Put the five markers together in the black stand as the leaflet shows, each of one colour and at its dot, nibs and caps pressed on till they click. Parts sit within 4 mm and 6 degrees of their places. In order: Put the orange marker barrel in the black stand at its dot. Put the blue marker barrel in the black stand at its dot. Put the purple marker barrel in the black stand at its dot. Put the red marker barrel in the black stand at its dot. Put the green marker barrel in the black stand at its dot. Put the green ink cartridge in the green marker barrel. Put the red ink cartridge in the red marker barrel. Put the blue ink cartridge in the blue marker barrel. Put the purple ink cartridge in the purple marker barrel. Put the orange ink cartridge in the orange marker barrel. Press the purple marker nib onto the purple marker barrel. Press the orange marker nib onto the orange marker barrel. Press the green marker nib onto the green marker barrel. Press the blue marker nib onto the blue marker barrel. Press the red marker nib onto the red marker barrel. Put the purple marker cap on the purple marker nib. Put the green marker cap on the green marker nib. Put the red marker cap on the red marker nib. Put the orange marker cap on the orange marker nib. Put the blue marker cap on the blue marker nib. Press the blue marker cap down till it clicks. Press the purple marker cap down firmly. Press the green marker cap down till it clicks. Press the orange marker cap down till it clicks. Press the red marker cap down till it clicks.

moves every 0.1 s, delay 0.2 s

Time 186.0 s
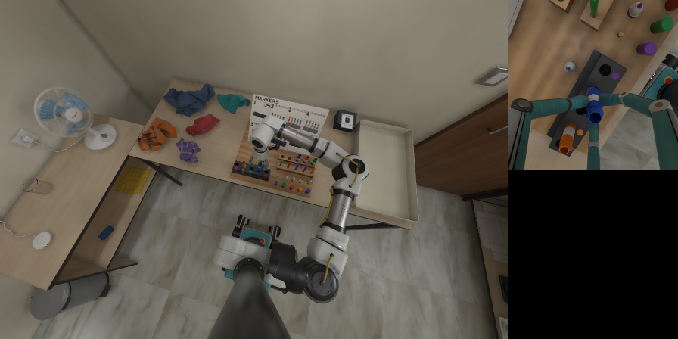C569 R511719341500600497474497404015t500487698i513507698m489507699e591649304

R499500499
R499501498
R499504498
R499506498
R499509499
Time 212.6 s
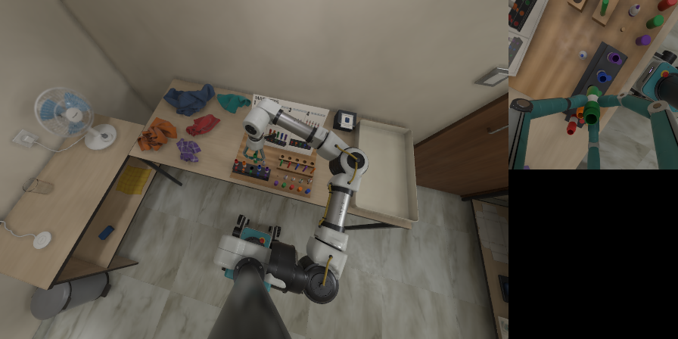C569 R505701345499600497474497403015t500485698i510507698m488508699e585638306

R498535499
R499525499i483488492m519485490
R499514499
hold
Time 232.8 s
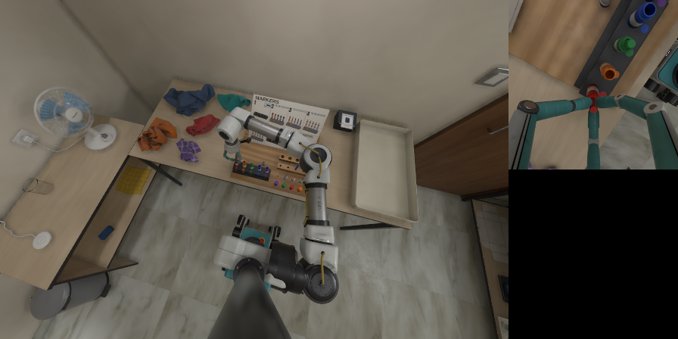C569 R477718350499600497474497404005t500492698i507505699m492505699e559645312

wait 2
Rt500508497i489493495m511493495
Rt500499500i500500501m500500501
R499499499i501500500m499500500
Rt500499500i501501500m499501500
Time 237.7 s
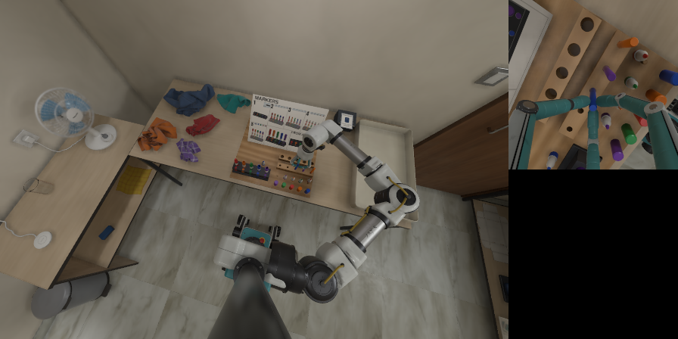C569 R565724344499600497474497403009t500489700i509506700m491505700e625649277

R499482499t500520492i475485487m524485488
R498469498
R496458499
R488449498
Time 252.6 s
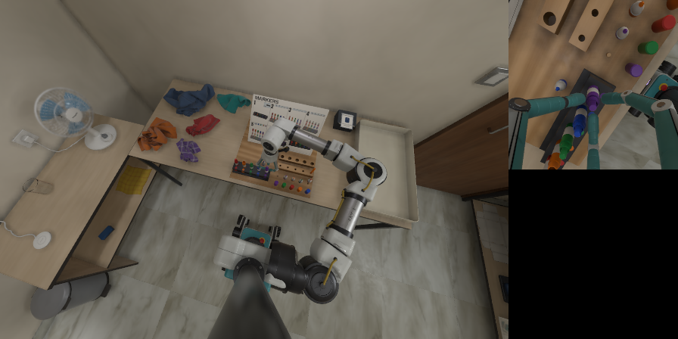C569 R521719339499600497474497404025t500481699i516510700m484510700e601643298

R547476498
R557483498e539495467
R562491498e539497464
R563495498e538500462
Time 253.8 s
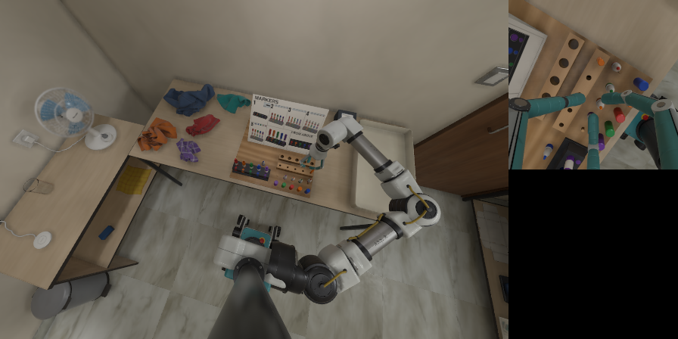C569 R577709338499600498474497403025t500481699i516510700m484509700e632642266

R509531499
R501523500
R499512500
hold
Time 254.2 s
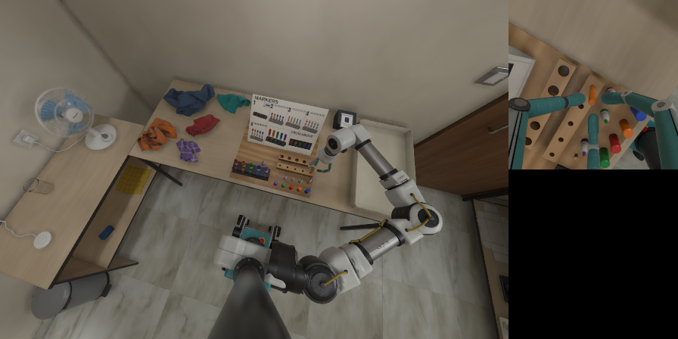C569 R587720338499600497474497403025t500481699i516510700m484509700e635648261

hold
hold
Rt500502500i498498500m503498500
Rt500508500i496497500m504497500
Rt500506500i496497500m505497500
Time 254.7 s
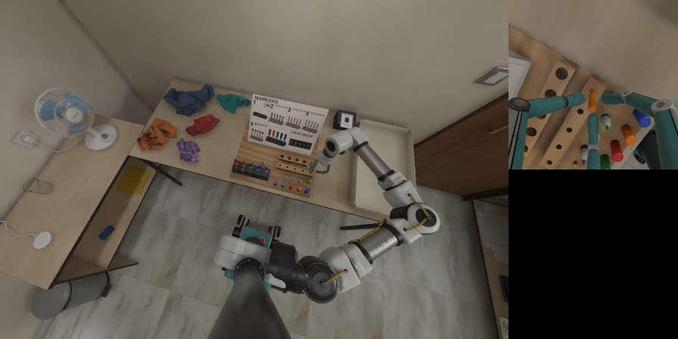C569 R587724338499600497474497403025t500481699i516510700m484509700e635649261

Rt500505500i495497500m505497500
Rt500503500i495498500m504498500
Rt500506498i492496497m508496497
Rt500517493i480488490m521487490
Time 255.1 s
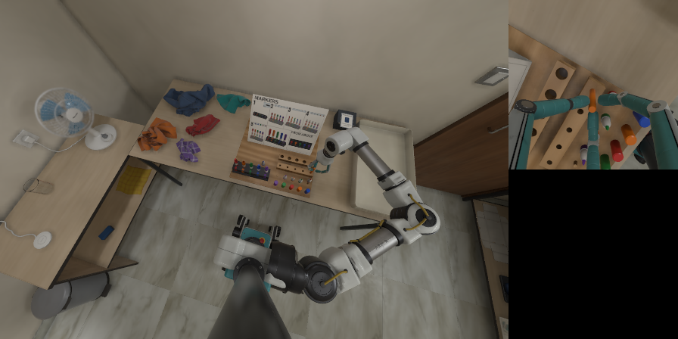C569 R588724338499600497474497403012t500488699i511506700m489506700e635649261

Rt500518492i478487489m523486488
R499497500t500516494i481489491m521487490
R499489499m521486490e500494499
R499478498t500516494i479488490m522485489
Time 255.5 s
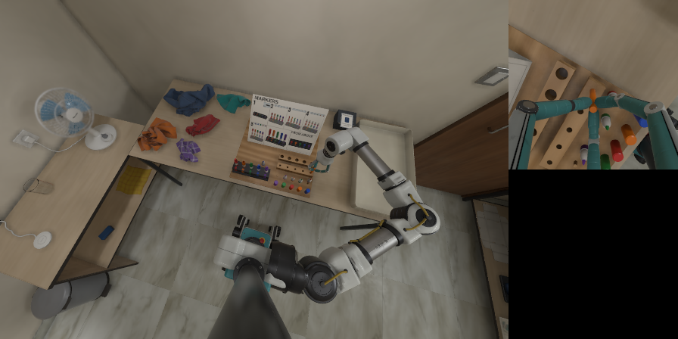C569 R588724338499600497474497403005t500492698i507505698m492506699e635649260

R498462498
R495449499
R484443502t500517493i478487489m523484488
R470445503
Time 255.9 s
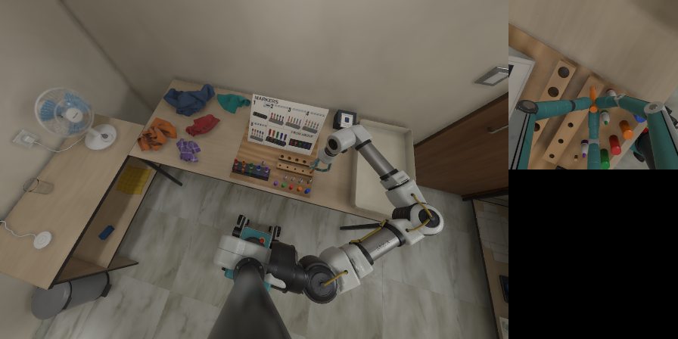C569 R588717338499600498474498403005t500492698i507505698m492506699e635646260

R454454504t500518493i477487489m524484488e482477525
R443463505i476486488m525483487e476478532
R436473505t500519492i475486487m526483486e473483535
R433481505e470485536
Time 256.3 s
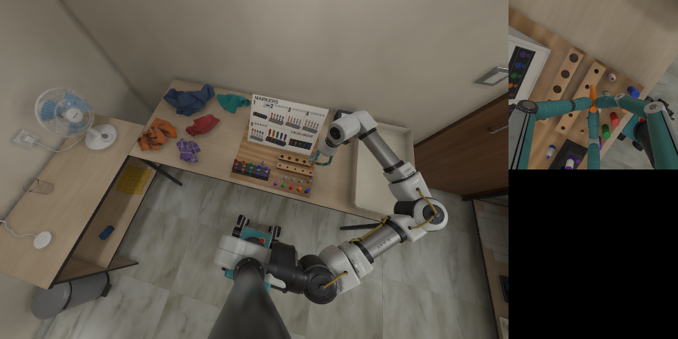C569 R579699339499600498474498403005t500492698i507505698m492505699e631638265

R432488505t500520492m526482486
R431491506t500521491i474485486m528481484
R431495506i473484486
R432497506t500522491m529481484
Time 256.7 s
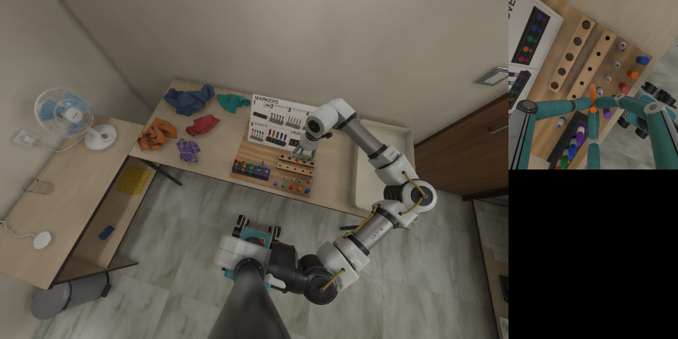C569 R556691341500600497474497403005t500492698i507505698m492505699e620631278

R431498505t500522490i471483485m530480483
R430499505
R429499505
R429500506
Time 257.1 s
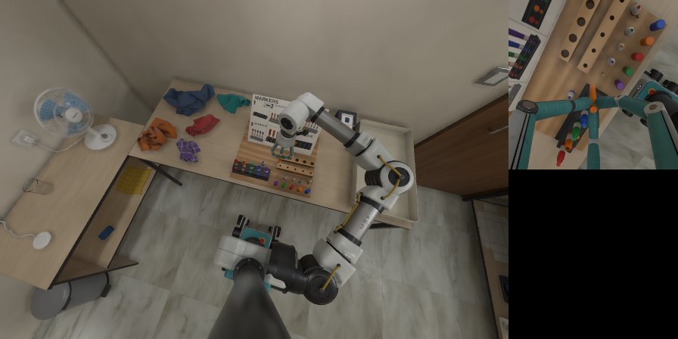C569 R533689343500600497474497404005t500492698i507505698m492505699e605628291

R430501506t500524490i470482484m532479482
R433504506i469482483m533479481
R441508505
R452512504i470482483m532479481
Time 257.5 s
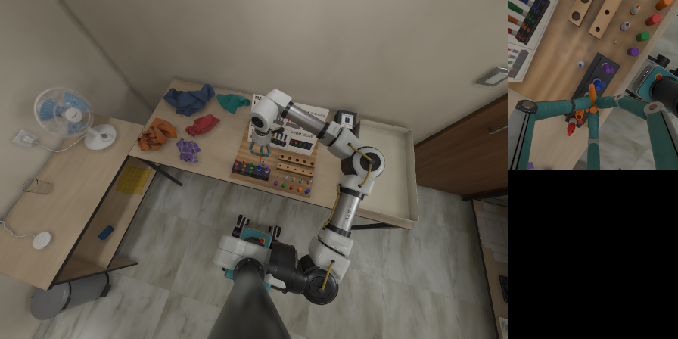C569 R508690345500600497474497404004t500492698i507505698m492505699e586627302

R467514503
R481515502
R491510501
hold
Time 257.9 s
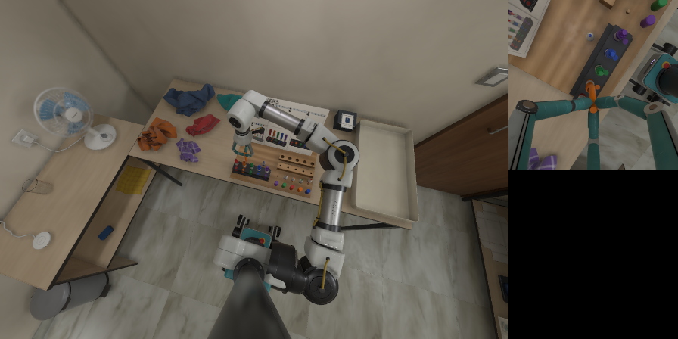C569 R491694347500600497474497404004t500492698i507505698m492505699e571628307

R498500499
hold
hold
R499500498
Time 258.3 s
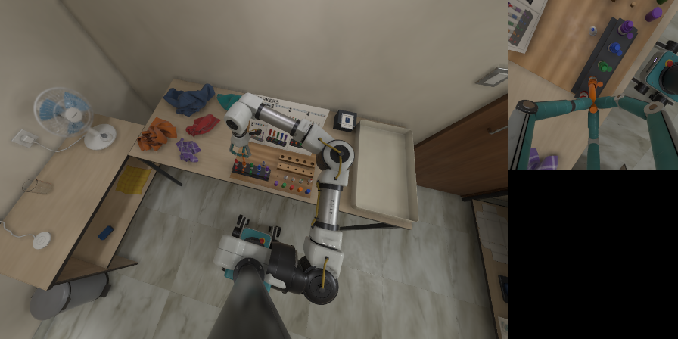C569 R489696347500600497474497404004t500492698i507505698m492505699e569630308

R498501497
R498502497
R498503498
R499504499
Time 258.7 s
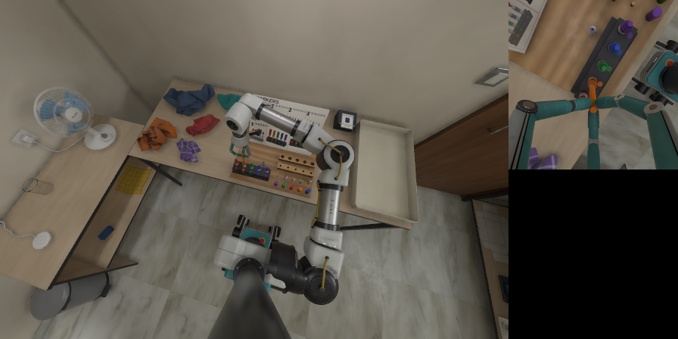C569 R488697347499600497474497404004t500492698i507505698m492505699e570630308

R499505500
R499505500
R498505500
R498504500
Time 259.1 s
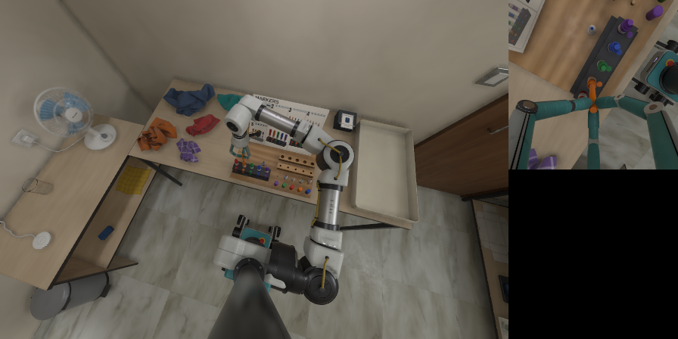C569 R488698347499600497474497403004t500492698i507505698m492505699e570630308

hold
hold
R499499499
hold
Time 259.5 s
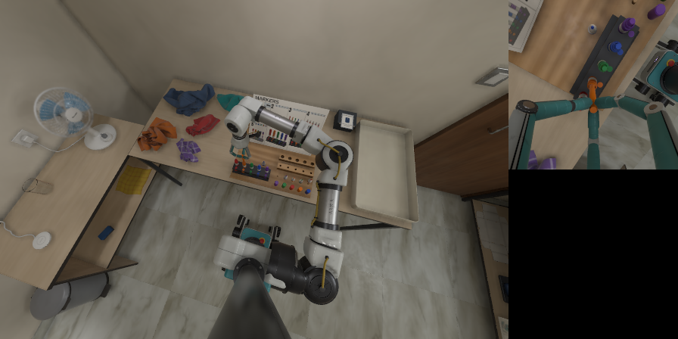C569 R488700347499600497474497403004t500492698i507505698m492505699e569631308

R499500499
R499507500
R499517500
R500529501
R502537501e503518503
R502537501e504517502
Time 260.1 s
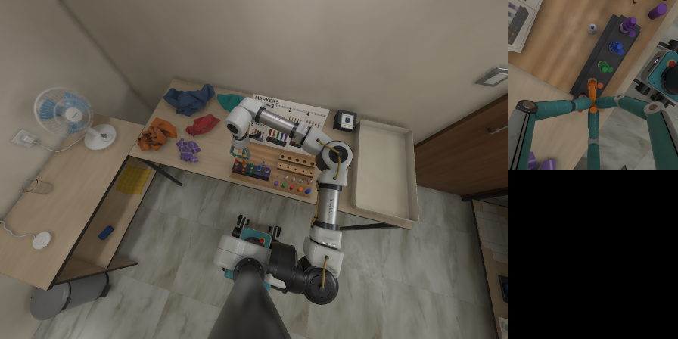C569 R488702347499600497474497403004t500492698i507505698m492505699e570633309

R501533500
R500525499
R500517499
R499509500
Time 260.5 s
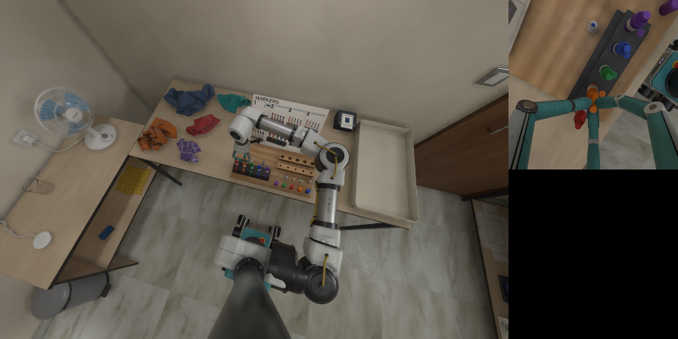C569 R489716348499600497474497404004t500492698i507505698m492505698e571639310

hold
hold
Ri469482483m532478481
hold
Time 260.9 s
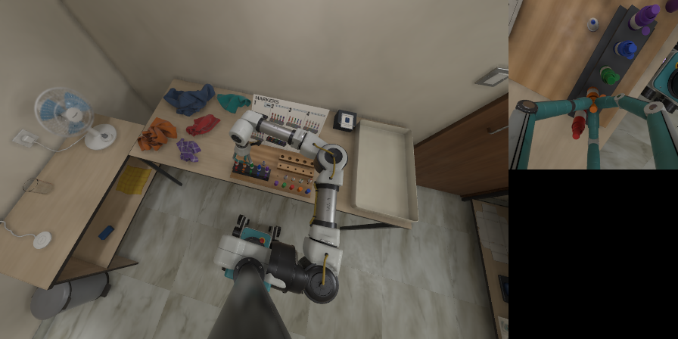C569 R489720348499600497474497403004t500492698i507504698m492505698e571641310

Rt500519493i476486488m525483487
Rt500506498i492495497m509494497
R498499499t500499500i501500500m500501500
Ri501501500m499501500
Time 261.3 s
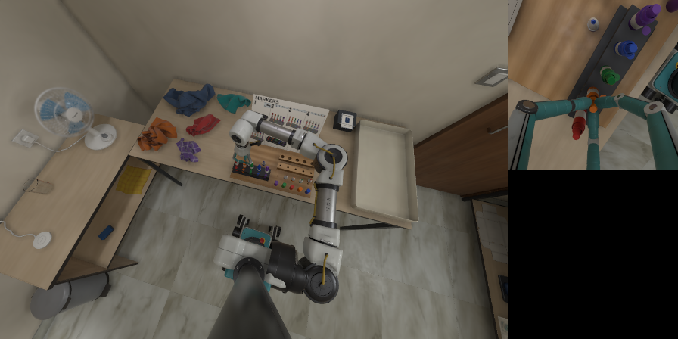C569 R489720348499600497474497403005t500492698i507504698m492505698e571641310

Rt500499500i501501500m499501500
Rt500498500i501501500m498500500
Rt500494500i505503500m495502500
Rt500492500i507504500m493503500
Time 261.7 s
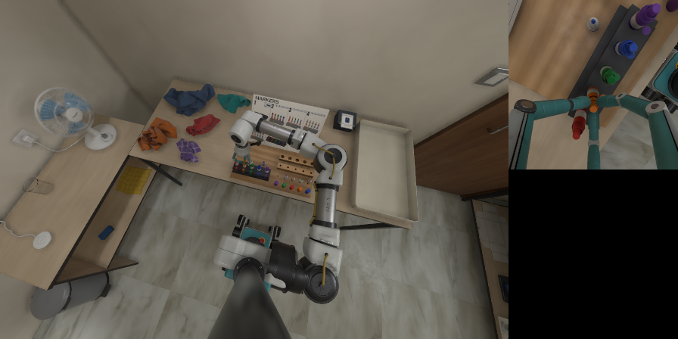C569 R489720348499600497474497404010t500489698i509506699m490507699e571641310

Rt500494501
Rt500497501i503502501
Ri502501501
R499498499
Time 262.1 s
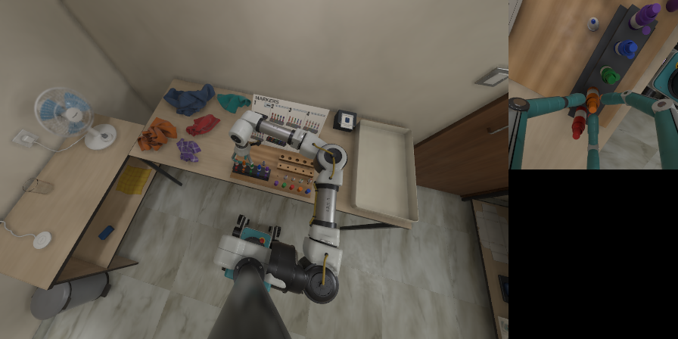C569 R489720348499600497474497404026t500481699i516510699m483509699e570641310

R499496499
R501490499t500499500m499501501
R505483498500502500500
R517476495500503500500
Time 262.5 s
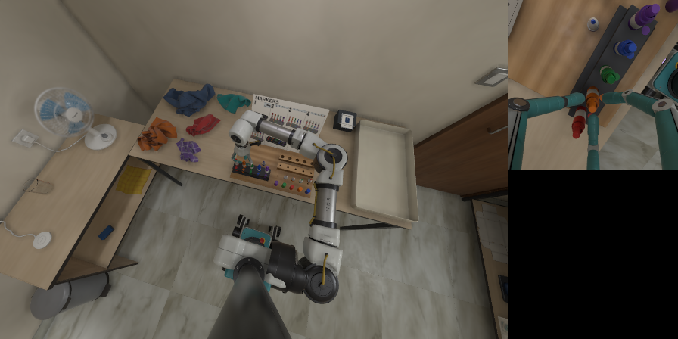C569 R489720348499600497474497403027t500480699i517510700m483510699e570641310

R532474492500503500500
R546477488500503500500
R555483486500504500500
R558489483500504500500
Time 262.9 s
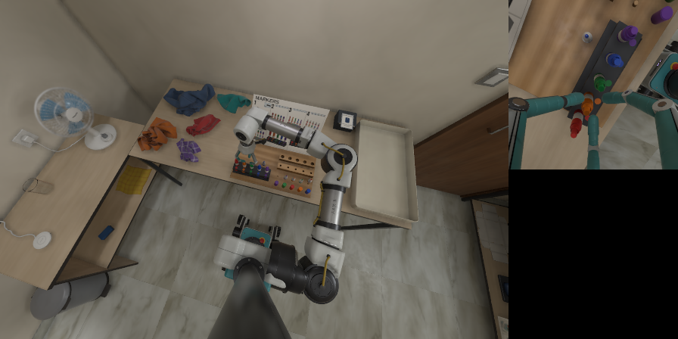C569 R495713346499600498471498404029t500479699i517510700m482511700e577637308

R559493483499504499500
R559498483499504499500
R559504484499504499500
R557513485
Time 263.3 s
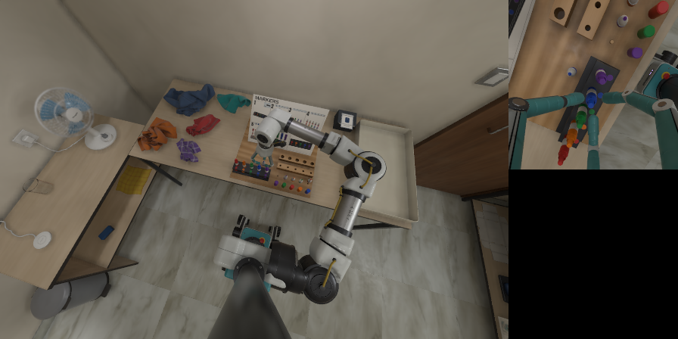C569 R518708341499600498466498406029t500479699i517510700m482511700e595635300

R555521486499503499500
R548532488500504499500e538517470
R541542488500504500500e530519474
R530549490500504500500e523523480
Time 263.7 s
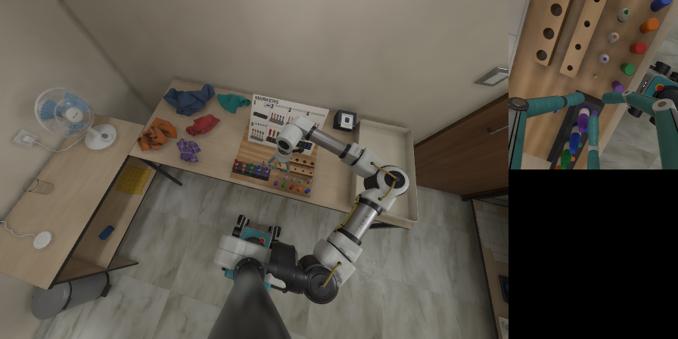C569 R538714336499600498462498407029t500479699i517510700m482511700e612638289

R522551493499504500500
R513548496500504499500
R507542498500503499500
R502532499500503499500
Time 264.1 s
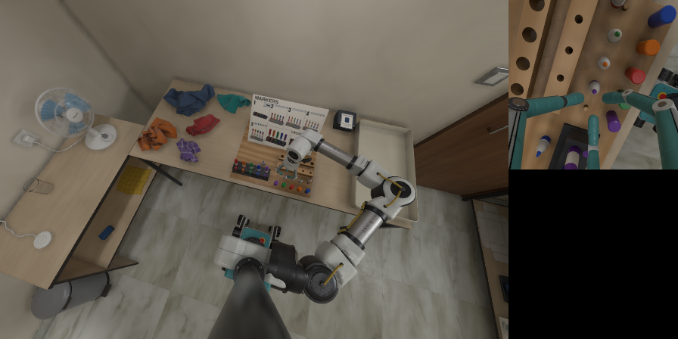C569 R548729333498600498458497409029t500479699i517510700m482511700e621646282

R500523499
R499512500
hold
R499500499
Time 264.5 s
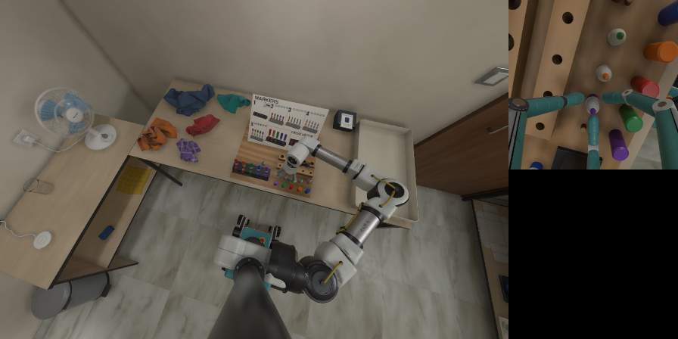C569 R550743333499600497455497411029t500479699i517510700m482511700e621652281

hold
hold
Rt500502500i497498500m503498500
Rt500505500i495497500m505497500
Rm505497500
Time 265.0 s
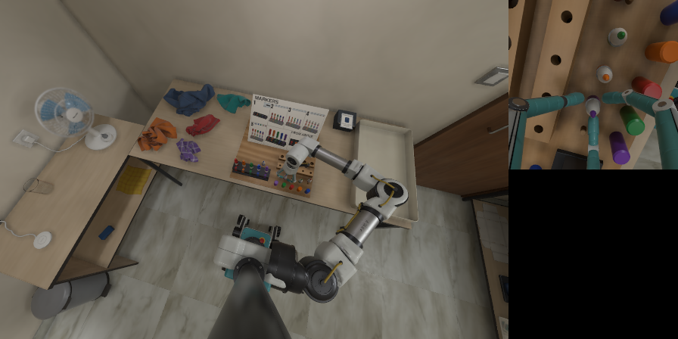C569 R551743333499600497455497411028t500479699i517510700m482511700e621653282

Rt500505500i496498500m504498500
Rt500503499i495497498m505497498
Rt500511496i485491494m515491494
R499498500t500513495i483490492m518490492
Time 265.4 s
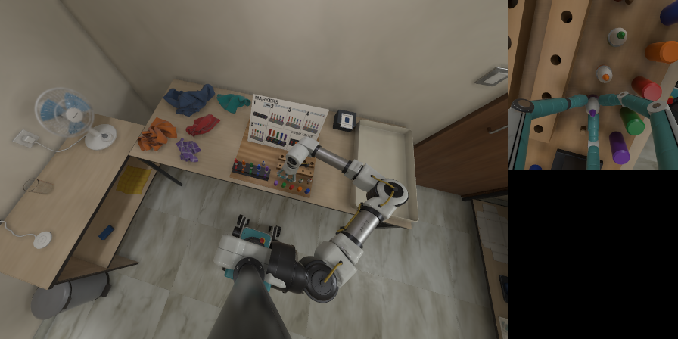C569 R551743333499600497455497411016t500485699i512507700m488507700e621653281

R499491500t500515494i480489491m520488491
R498482500t500516494i479488491m521487490
R497469500501499500500t500517494i478487490m523486489
R495458500501497500500t500518494i477486489m524485488
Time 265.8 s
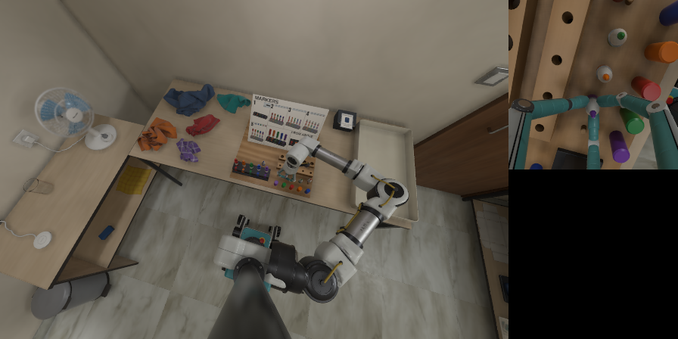C569 R551743333499600497455497411012t500487698i510506698m490506699e621653281

R491450501500495500500
R486447502500494500500t500517494m523485489e492474505
R475450504499494500500
R465456506500494500500
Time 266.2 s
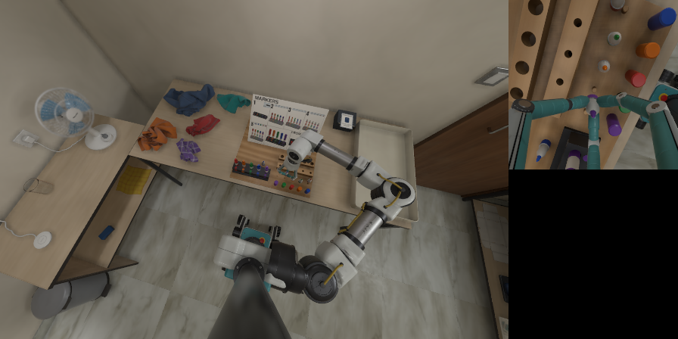C569 R549727333499600498458498409011t500488698i510506698m490507699e621647281

R455471508500494500500
R450485509500493500500t500517494i479486490m521485490
R452495509500493500500
R459498508500493500500
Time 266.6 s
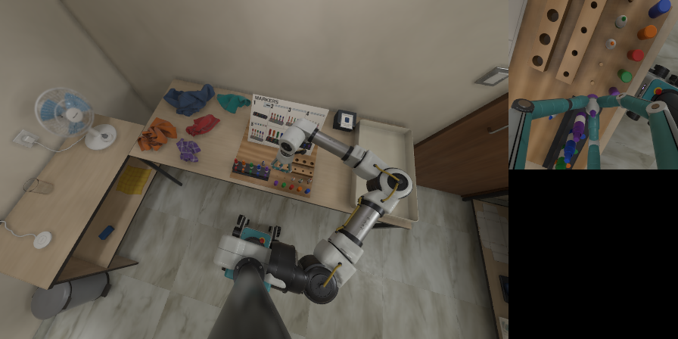C569 R536714336499600498465498406011t500487698i509506698m491506699e614638287

R470499506500495500500
R479499503500496500500
R488499501
R495499500501499501500
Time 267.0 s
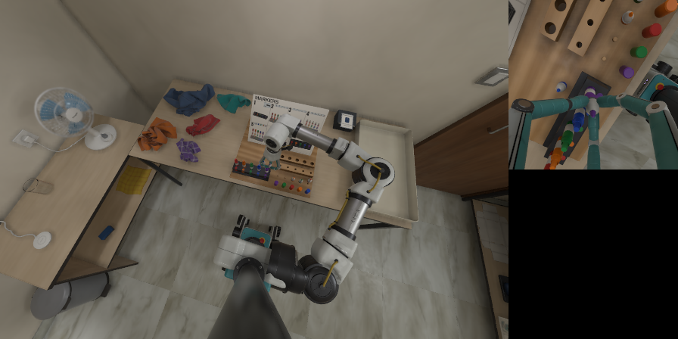C569 R523713338500600497473497404011t500487698i509506698m491506699e603638296

hold
hold
hold
R498500499t500516494i480486490m520484490
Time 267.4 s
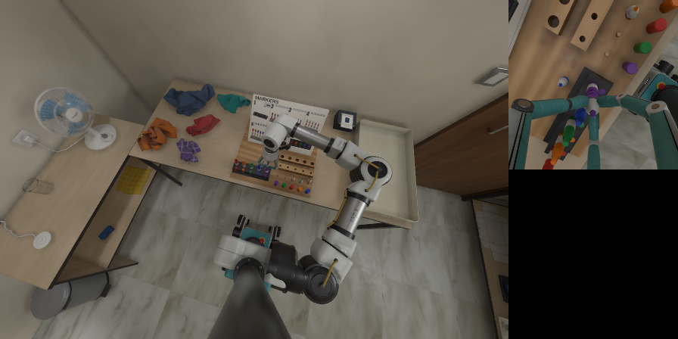C569 R521713339499600498474498403011t500487698i509506698m491506699e601638297

R497502499
R498505499
R498508499t500518493i479485490m521484489
R499510499t500519493m522484489
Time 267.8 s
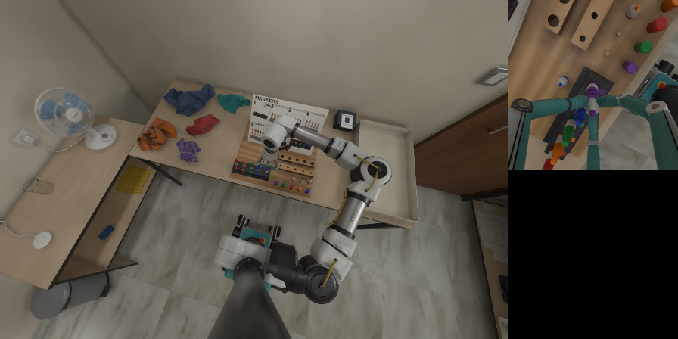C569 R521713339499600498474498403011t500487698i509506698m490506699e601638297

R499511499i478484489m523483488
R499511500
R499511500
R499510500
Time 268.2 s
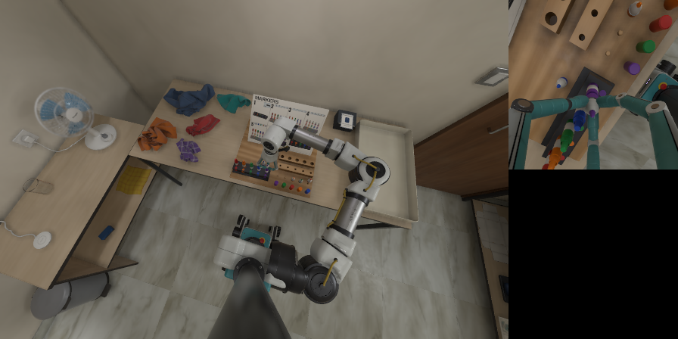C569 R521717339499600498474498403011t500487698i509506698m490506699e601640297

R499509499i479484490m522484489
R499506499e500501500
R499506500500500499500
hold
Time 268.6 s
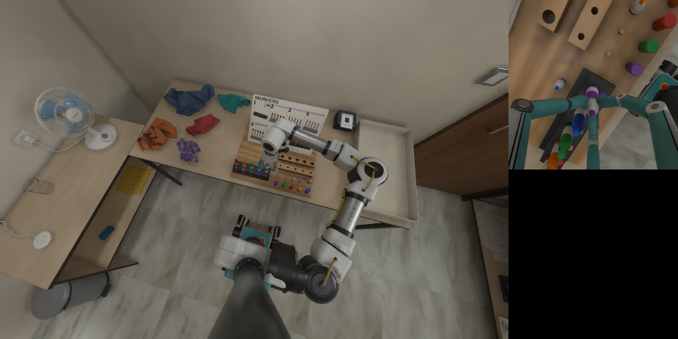C569 R521720339499600498474498403010t500487698i509505698m491505698e601642298

hold
R500504500t500514495i485488493m516487493
R500503500t500505499i495496498m505496498
R500501500t500499500i501500500m499500500
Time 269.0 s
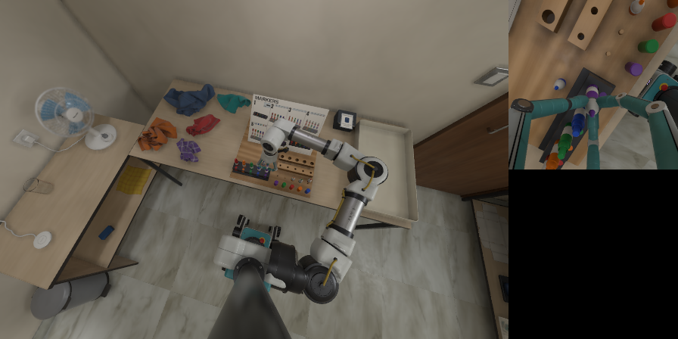C569 R521720339499600498474498403010t500487698i509505698m491505698e601641299

R500499500t500499500i501501500m499501500
R499491499500501500500t500499499i502501500m498501500
R499480498500502500500t500498500i502501500m498501500
R504464497500503500500t500497500i503501500m497501500
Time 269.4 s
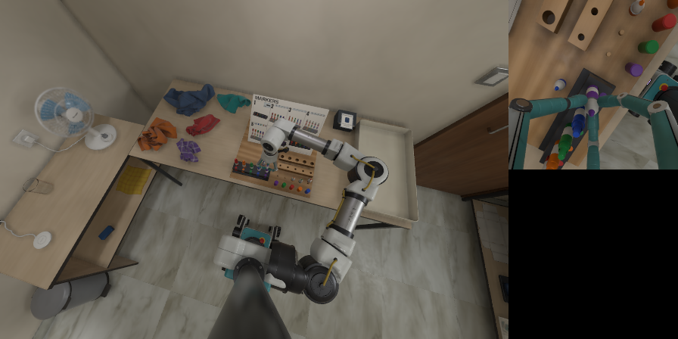C569 R521720339499600498474498403014t500485698i510507698m490506698e601641298

R512455496500503500500m497501500
R528458494500504500500i504502501m496502501
R544470491500504500500t500499501m497502501
R556484487500504500500t500499501i503502501m497502501
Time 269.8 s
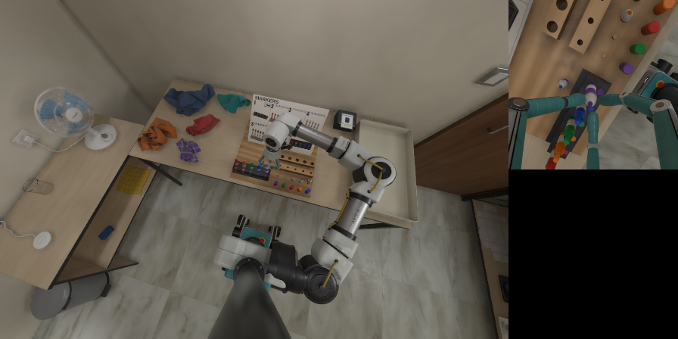C569 R524708338499600498471498404021t500481698i513508698m486508698e603636296

R561497484500504499500t500499501
R557514484499504499500e540510462
R551529486499504499500i501500500
R540544490499504499500
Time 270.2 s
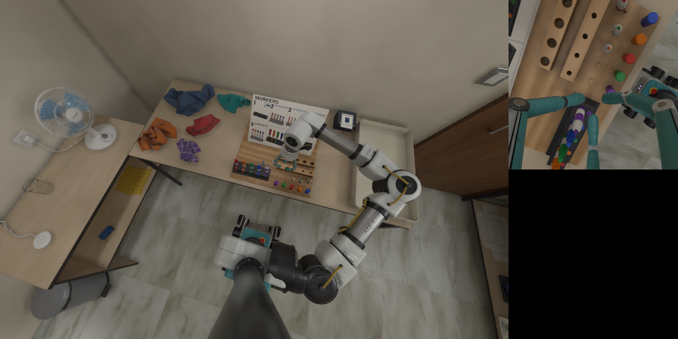C569 R544703334499600498466498406027t500480699i517510699m483510699e616634284

R531552493500504500500
R521558496500504500500
R513559497500505500500
R507555498500505499500e504524497
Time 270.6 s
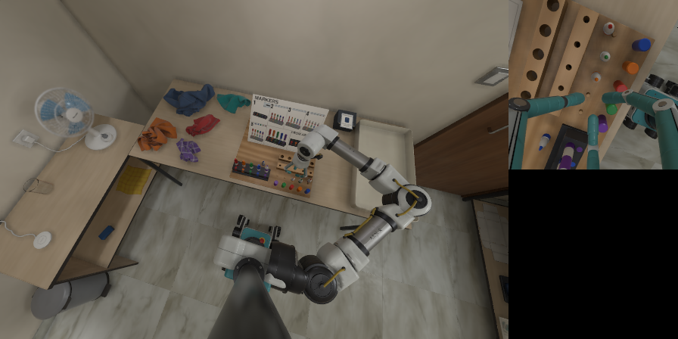C569 R558719331499600498461497408028t500480700i517510699m483510699e626641274

R503547498500504499500e502520499
R500535498500503499500e501515500
R499525498e502512499
R499513499501502500500
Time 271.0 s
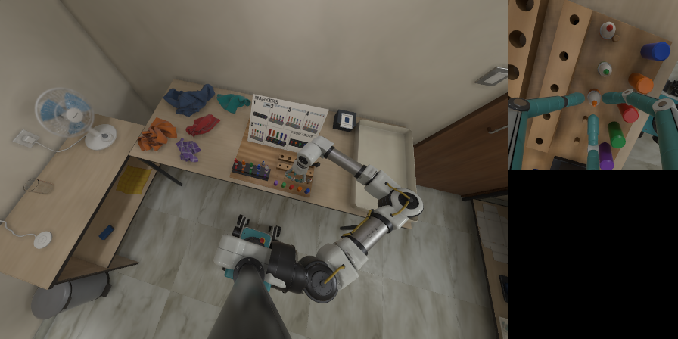C569 R561737330499600497457497410028t500480700i517510699m483510699e628650273

hold
hold
hold
Rt500505500i496498500m504498500
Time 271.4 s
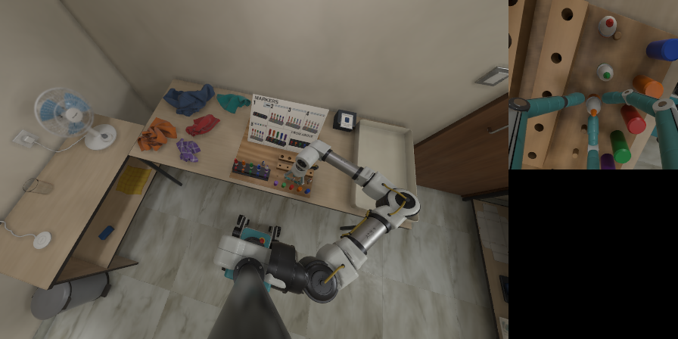C569 R561743330499600498454498411028t500480700i517510699m483510699e628653273

R500499499
Rt500505500i496498500m504498500
Rt500502500i499499500m501499500
Rt500509497i490494496m510494496
R498498499t500501500i499499500m501499500
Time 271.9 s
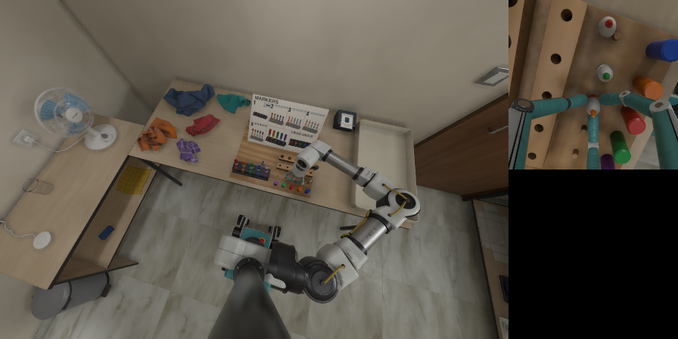C569 R561743330499600498454498411019t500485700i514508699m486508699e628653272

R499491499t500504499i495497499m506497499
R498481499t500508498i491495497m510494497
R497466499500499500500t500510496i488494495m512493495
R493454500500498500500t500510496i487493495m514492494
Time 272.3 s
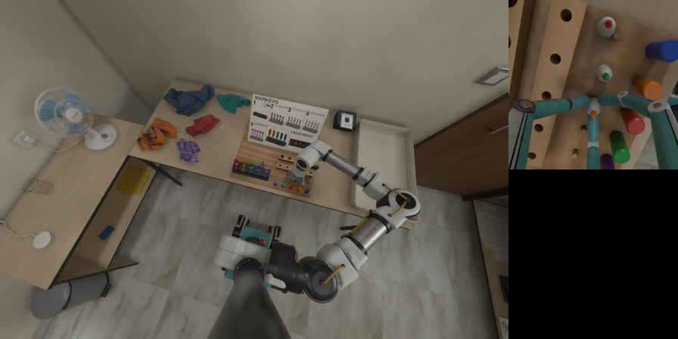C569 R561742329499600498454497411014t500487699i512507699m488507699e628653272

R488445502500497500500t500511496i486492495m515491494
R482441504500497500500t500510497i487493495e490472509
R472443506499497500500m514491494
R462448508499496500500t500509497
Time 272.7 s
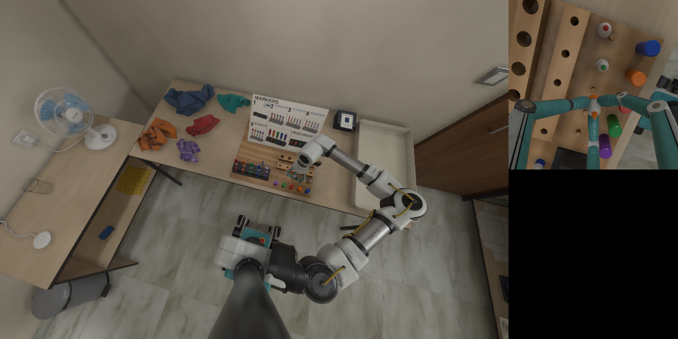C569 R560728330499600498456498410012t500489698i511506699m488507699e628647272

R453458509500496499500i488494496m513492495
R447467511500496499500t500508498m512493495
R442477513500496500500i489495496
R439485515500497500500
